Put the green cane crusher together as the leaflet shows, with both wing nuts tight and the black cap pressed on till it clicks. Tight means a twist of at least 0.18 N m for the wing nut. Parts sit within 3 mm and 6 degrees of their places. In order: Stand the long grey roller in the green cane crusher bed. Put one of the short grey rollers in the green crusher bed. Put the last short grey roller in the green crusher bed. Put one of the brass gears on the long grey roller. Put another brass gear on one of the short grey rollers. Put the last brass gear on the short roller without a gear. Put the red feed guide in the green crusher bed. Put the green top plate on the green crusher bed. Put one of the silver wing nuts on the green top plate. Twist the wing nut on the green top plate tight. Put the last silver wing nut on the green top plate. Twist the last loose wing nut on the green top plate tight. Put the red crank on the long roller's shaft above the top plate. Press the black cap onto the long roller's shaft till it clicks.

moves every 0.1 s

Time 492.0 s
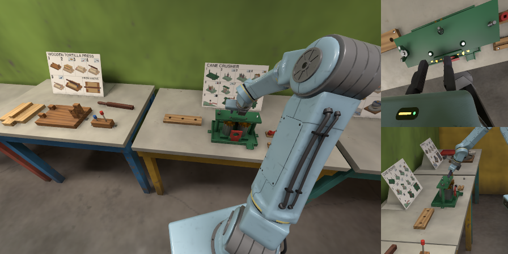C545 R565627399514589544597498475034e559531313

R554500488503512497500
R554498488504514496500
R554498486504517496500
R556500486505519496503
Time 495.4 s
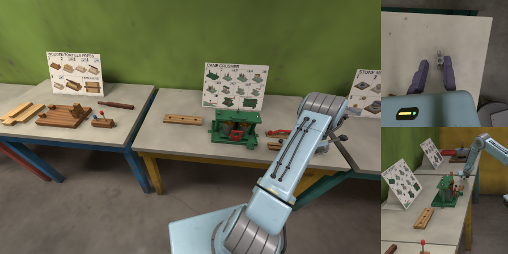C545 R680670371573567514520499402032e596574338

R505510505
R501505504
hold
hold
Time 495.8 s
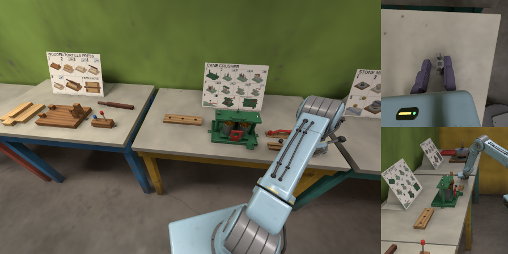C545 R681673372573567514520499402027e597577339

R500500500500501500473
hold
hold
hold
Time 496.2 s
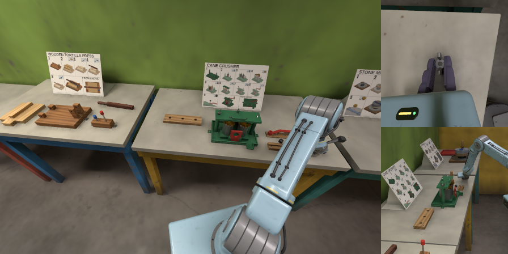C545 R681673372573567514519500402017e596577340

hold
hold
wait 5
R500499499
hold
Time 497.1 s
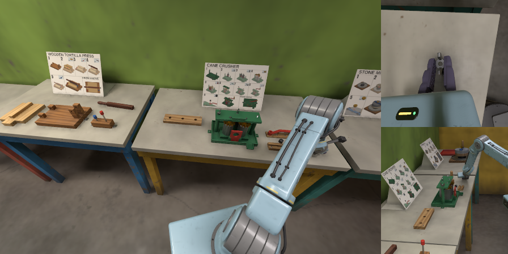C545 R681673372573567514519499402016e596577339

R500500500
hold
R500498500
R499490500
R498481501
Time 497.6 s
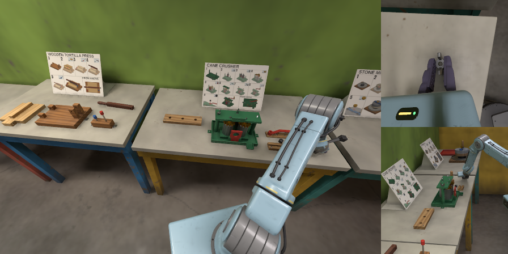C545 R681670372573567514519499402016e595576339

R492473501500499501500
R485467500500498501500
R475463499500498500500
R467463499500497500500
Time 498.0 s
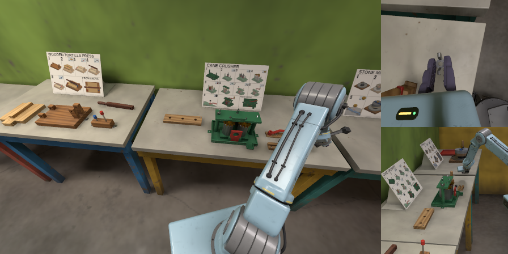C545 R672655372572567516522500402016e587564337

R464461498500496500500
R465462498500496500500
R465463499500496500500
R463465499499496500500
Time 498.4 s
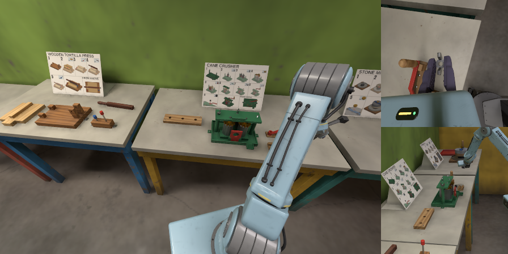C545 R656638372571567521529500404016e574548330

R458470501499492500500
R453477505500488500500
R452489507500485500500
R451498511500483500500
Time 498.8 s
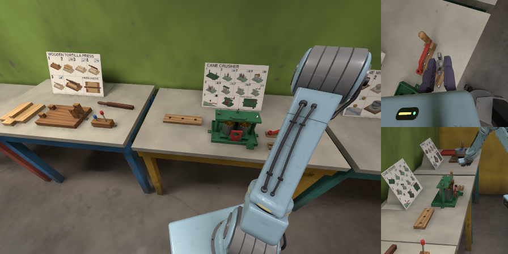C545 R636630374566567534547499412016e564536320

R458501512500485500500
R467500511500488501500
R472500511500490501500
R472501511500490500500
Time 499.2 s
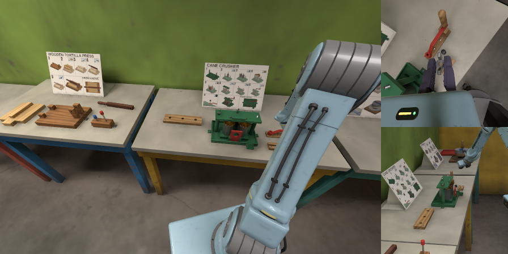C545 R621630379559567546562500421016e562533314

R465501517500487500500
R458499524500485500500
R454499528500487500500
R455500529500489500500
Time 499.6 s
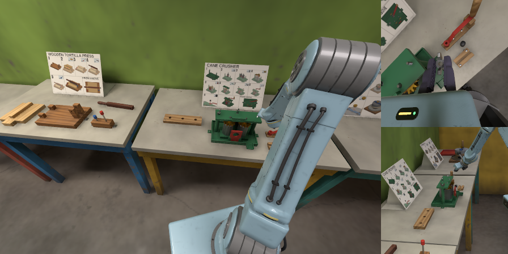C545 R603630390549567556576499435016e559532314

R462499527500492500500
R468498524500494500500
R476499518500496500500
R485500511500498501500
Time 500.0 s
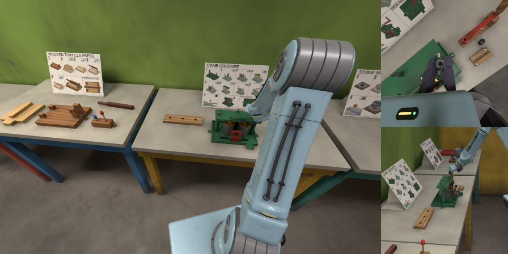C545 R590630399544567560581499441016e553533319

R493500505
R497499502
hold
hold
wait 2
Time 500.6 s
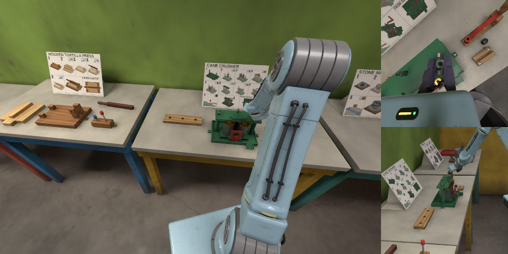C545 R589630400543567560581500442016e552533319

hold
R505501505
R509502510
R508504511
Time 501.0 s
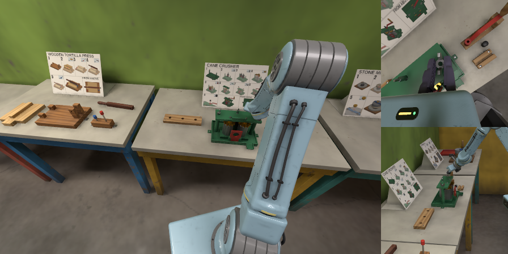C545 R592630403543567560581500442016e553534321

R505505509
R502503505
R501501502
hold
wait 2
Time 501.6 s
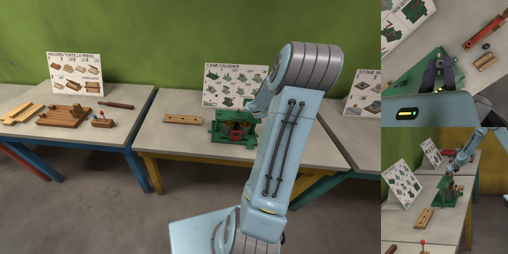C545 R593631405543567560581500442016e554535323

R499502500
R499504499
R499505499
R500505500
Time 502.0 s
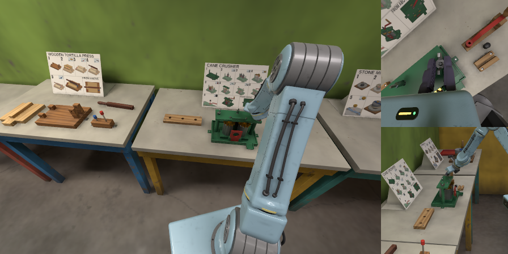C545 R592633405543567560581500442016e554536324

R499505501
R500500500
hold
hold
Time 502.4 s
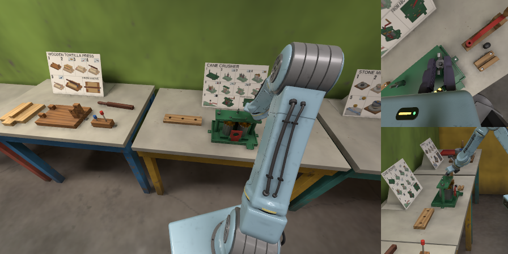C545 R592633404543567560581500442016e554536324

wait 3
R501501501
R501503502
R501506502
R500500500
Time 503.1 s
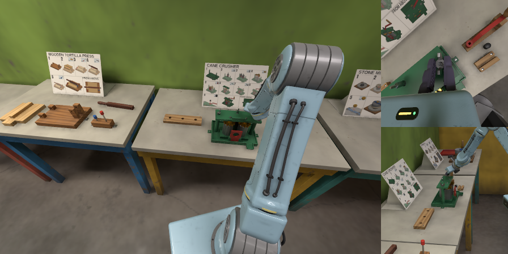C545 R593633405543567561581500442016e555536324

R500500501
hold
hold
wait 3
R500501500
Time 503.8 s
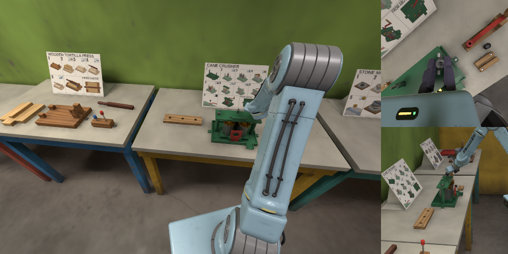C545 R592633405543567560581500442016e554536324

R500502500
R501503500
hold
R501501500
R501501500
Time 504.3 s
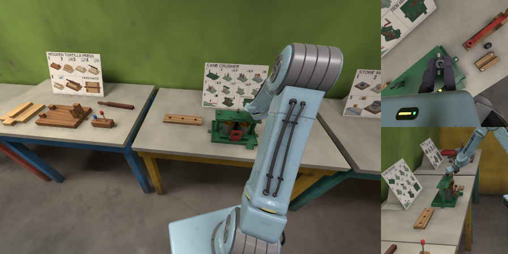C545 R592634405543567560581500442016e555536324

R501502500
R501502500
R501502500
R501502500
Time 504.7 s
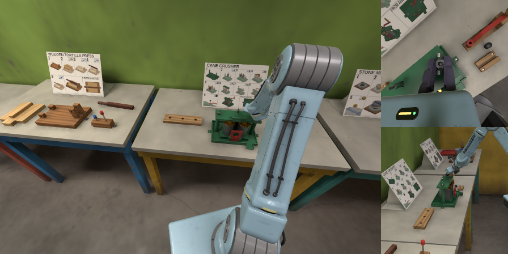C545 R592634405543567560581500442016e555537325

R501502500
hold
R502501500
R502502500
R502503500500500499500
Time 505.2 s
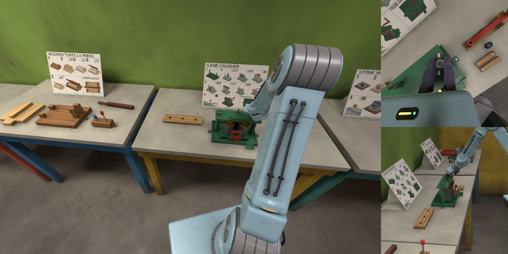C545 R592635405543567560581500442016e556537325

hold
hold
R501503500
R500503500500500500500
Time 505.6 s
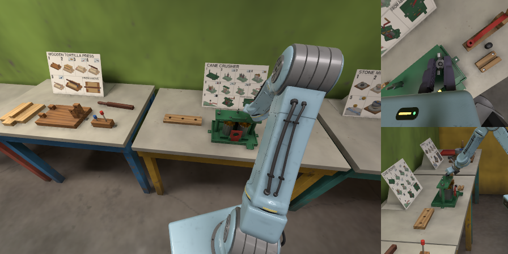C545 R592635405543567561582500442016e556537325

R500502501500499500500
hold
R500502501499499500500
R500502500
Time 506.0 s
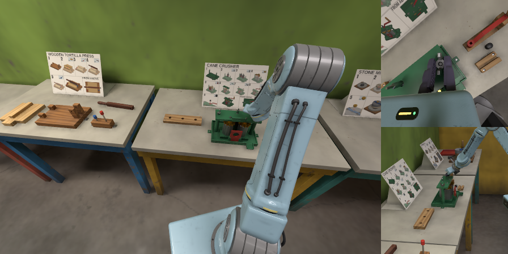C545 R592635405542567561582500443016e557537325

hold
R499503501
hold
R500502501
R500502502
hold
R501503501
hold
R501502500
hold
R500503499
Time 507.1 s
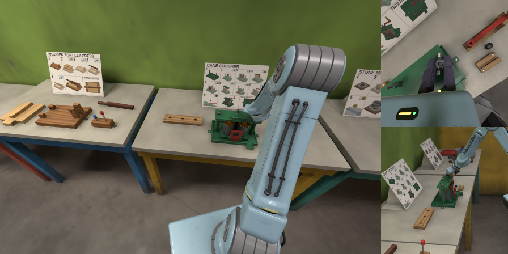C545 R592635405542567561582500443016e557537324

hold
R500502499
R499502499
R498502499
hold
R497503500
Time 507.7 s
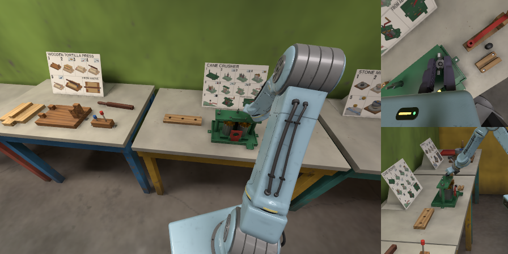C545 R592635405543567561582500443016e556537325

hold
R497502501
R497502502
hold
R497503503
R498503503
R499503504
hold
R499502503
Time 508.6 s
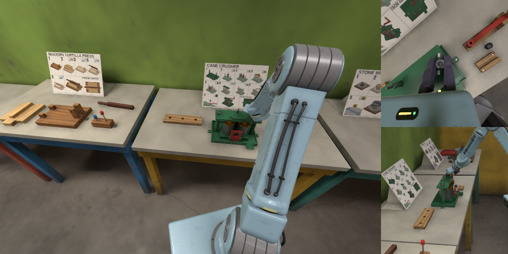C545 R592635405543567561582500443016e556537325

R500502502
R500502501
R500503500
R500503499
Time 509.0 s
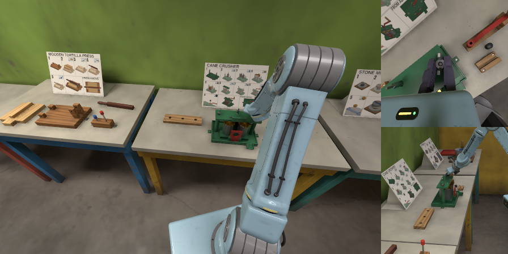C545 R592635405542567561582500443016e557537325

hold
R499502499499501500500
hold
R500503499
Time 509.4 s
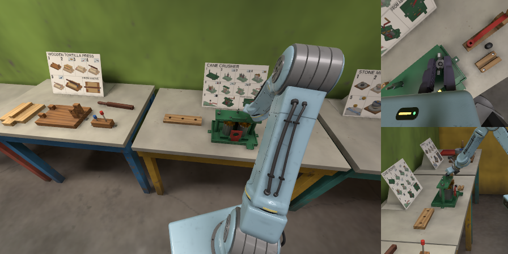C545 R592635405543567561582500442016e556537325

R500503498
R500502497
R499502496
R499503496
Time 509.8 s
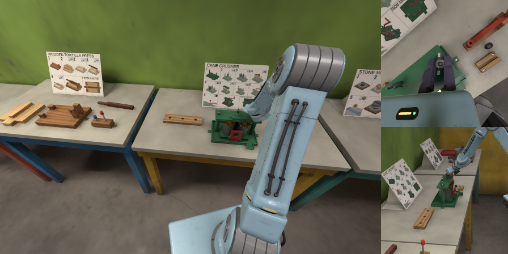C545 R592635405543566561582500442016e556537324

R499503497
R499503498500500500500
R499503500
hold
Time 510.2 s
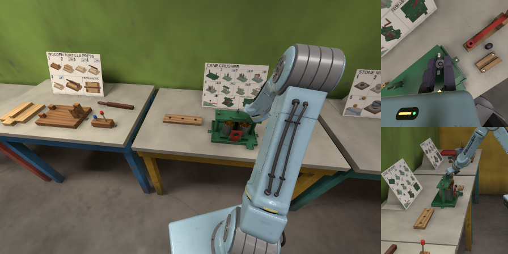C545 R592635405543566562582500442016e557537325

R500502500
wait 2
R499502499
R498500498
R498499497
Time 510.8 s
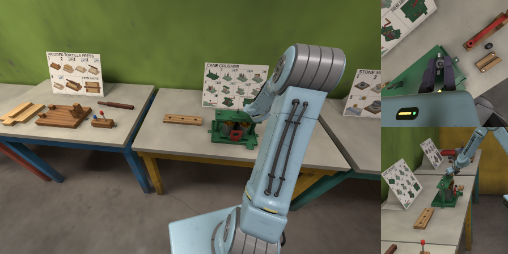C545 R592635405543566561582500442016e556537324

R497499497
R496501497
R496502497
R496503497
R496504497
R497504498
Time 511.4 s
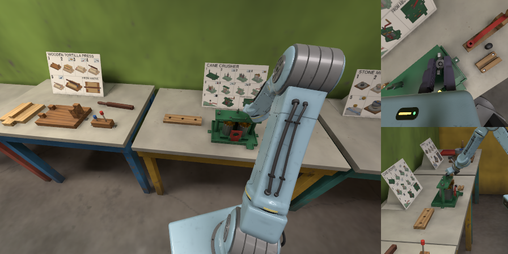C545 R592635405544565562581500442016e556537325

R498503500499500501500
R499503501
R500503502
hold
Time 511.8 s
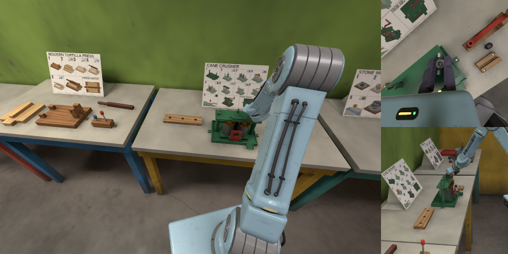C545 R592635405544566561581500442016e557537325

R501502502500501500500
hold
R500502501
hold
R500502502
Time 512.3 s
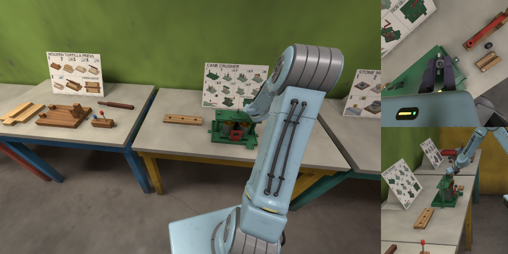C545 R592635405544566561581500441016e556537325

R500503503
R499502504
hold
R499502505
hold
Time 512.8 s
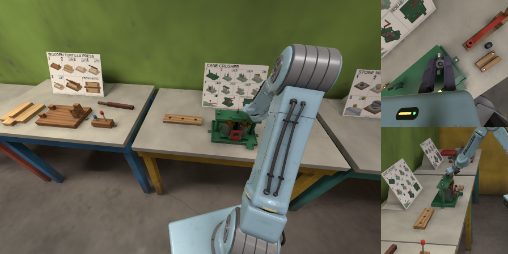C545 R592635405544566561581500441016e556537326

R499503503500499500500
R499502501
hold
R499501500
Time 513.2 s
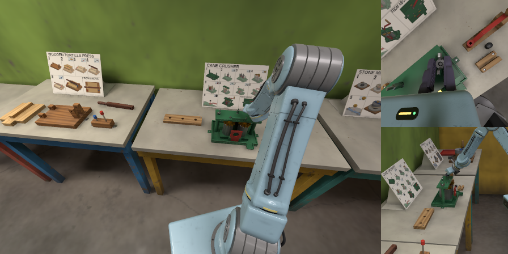C545 R592635405544566561581500441016e556537325

R499499499
hold
R499500499
R499501499499501500500
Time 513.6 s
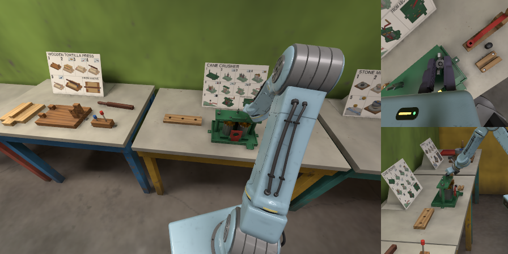C545 R592635405544566561581500441016e556537325

R499502499
R499503499
R500504499
R500503500
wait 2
R502502500
hold
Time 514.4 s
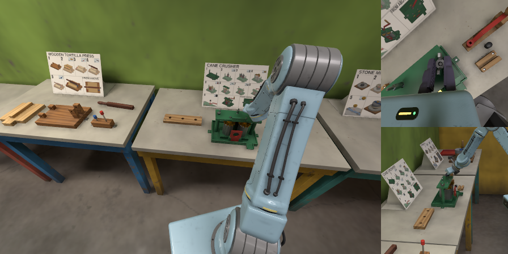C545 R592635405544566561580500441016e556537325

R503502501
R504502500
R504503499500501500500
R505502499
hold
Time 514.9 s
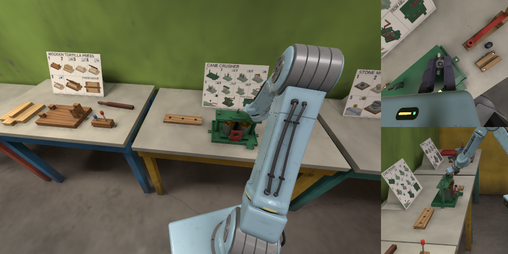C545 R593635405544566561581501441017e556537325

R503503499500500500500
R502502499500499500500
R501502500499499500500
R499502500499499499500
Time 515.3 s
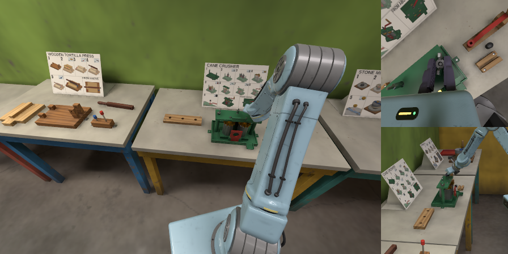C545 R592635405543566561581501442016e557537325

R499503501
R498503501499499500500
R498502501
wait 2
R498503501
R497503501500500500500
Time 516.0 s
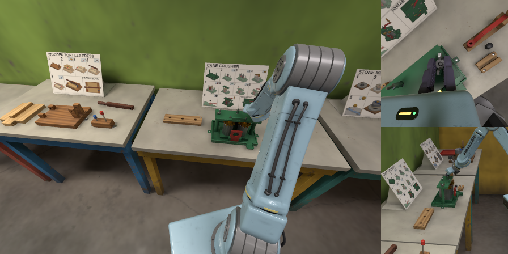C545 R592635405543566562582500442016e557537325

R498503501500502500500
hold
R497502501499498500500
R496502502499496501500
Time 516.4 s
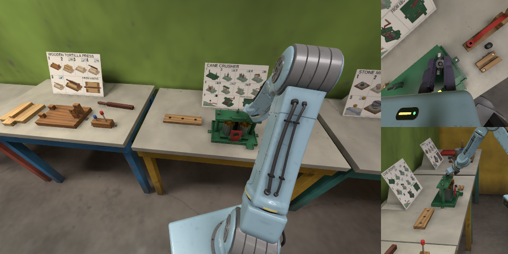C545 R592635405544566561581500442016e556537325

R497502502
hold
R496503501500502500500
R496503502
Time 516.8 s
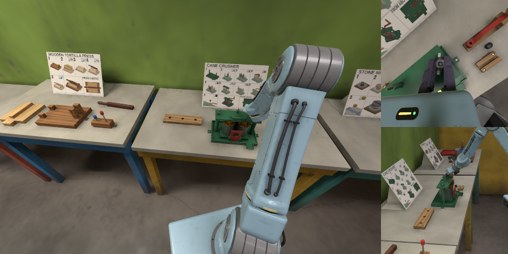C545 R592635405545566561581500441016e556537325

hold
R497502503499497501500
R498501502
R498499501
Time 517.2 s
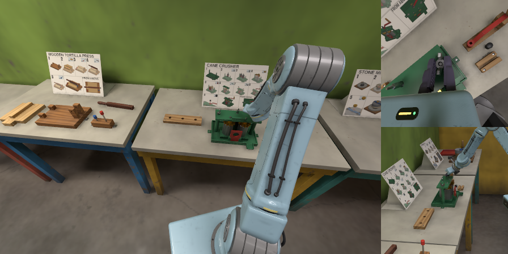C545 R592635405543566561582500442016e556537325

R499498501500500500500
R499500500
R499501500
R499502500
R499504500
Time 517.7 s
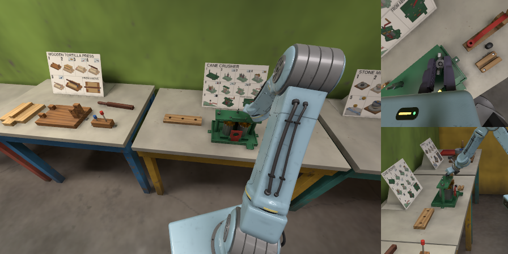C545 R592635405543566561581500442016e557537325

hold
R500503500
hold
hold
R500502500499503500500
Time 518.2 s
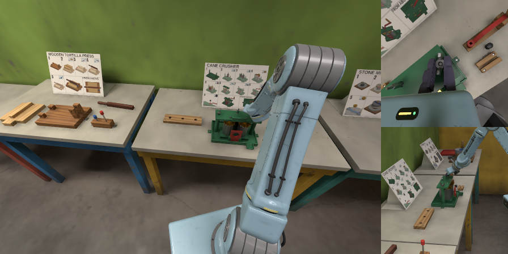C545 R592635405544566561581500442016e557537325

R501502499499504500500
R501502499500501500500
R501503499500498500500
R501503499499497500500
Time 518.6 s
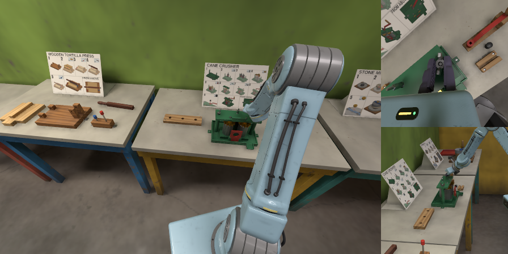C545 R592635405544566561581501441016e556537325

hold
R501502498499502500500
R501502497499504500500
hold
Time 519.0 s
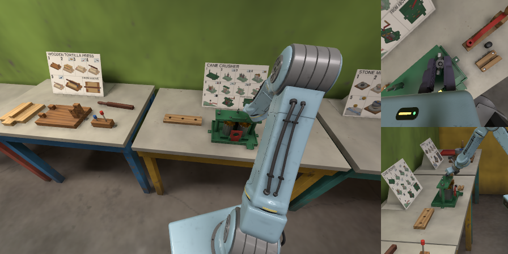C545 R592635405545566560580500440016e556537325

R500503498499499500500
R500503498499496500500
hold
R500503498499501500500
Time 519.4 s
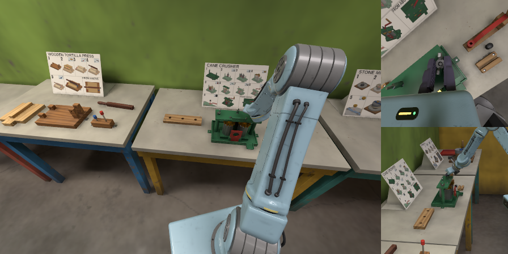C545 R592635405543566562582501442016e557537324

R500503498499504500500
R500502498
R500502499499499500500
R501503499499497500500
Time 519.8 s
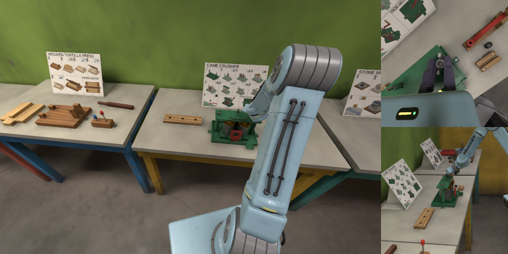C545 R592635405544566561581500441016e556537325

R501503499499497500500
R502502499499500500500
R502503498499503500500
R503503498500504500500
